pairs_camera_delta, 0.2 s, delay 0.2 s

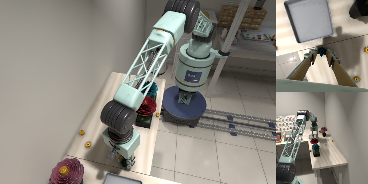R -60 320 746, 1 71 70, -82 -40 41, 41. Base. Camera 788, 0 -71 -70

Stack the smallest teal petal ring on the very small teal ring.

position x=+0 y=-1 z=-1 grip=-6
